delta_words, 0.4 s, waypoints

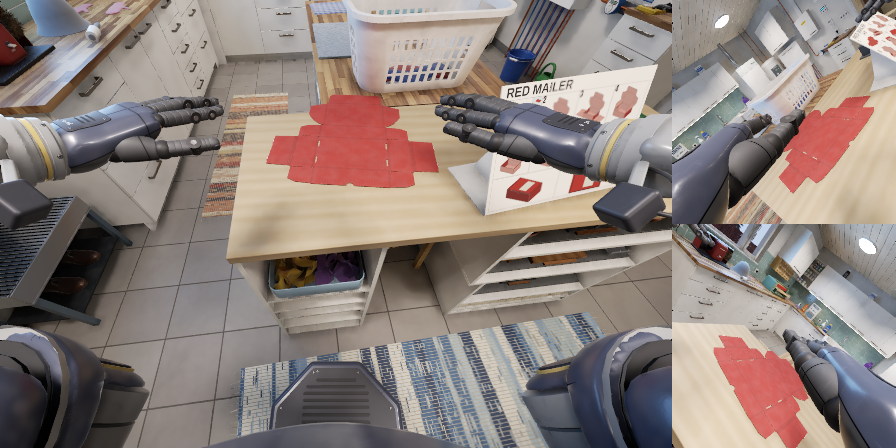R 201 254 284, -22 91 36, -49 -42 77, 28, tips 56 104 74, 26 141 101, 5 153 102, -18 145 97, -39 120 88. L -220 254 286, 23 90 36, -48 43 -77, 41, tips 72 -89 83, 26 -139 102, 4 -149 107, -17 -137 105, -36 -115 94. Base. Head 0 54. Camera 1426, 0 81 58, 100 0 0

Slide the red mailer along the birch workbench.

R right 0 close 1t498501500i500503496m500501500r500499501l500502497 L right 2 down 6 away 11 tipaway 0 close 12t483485492i500496495m501496496r499493493l496493491 B500500500
